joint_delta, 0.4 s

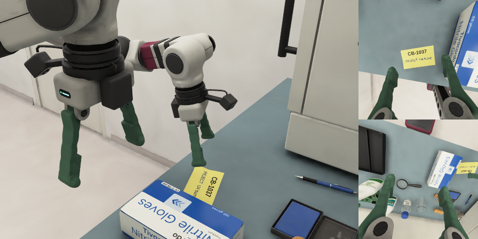R joints 94 -7 23 -162 108 -148, 521 83 1189, 0 0 -100, 0 100 0, 100. L joints 24 50 83 -136 96 24, 472 401 1015, 21 9 -97, 40 -92 0, 100. Torso joints 883. Camera 836 -171 1460, -53 70 -49, 80 60 0

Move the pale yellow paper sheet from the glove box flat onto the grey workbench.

done
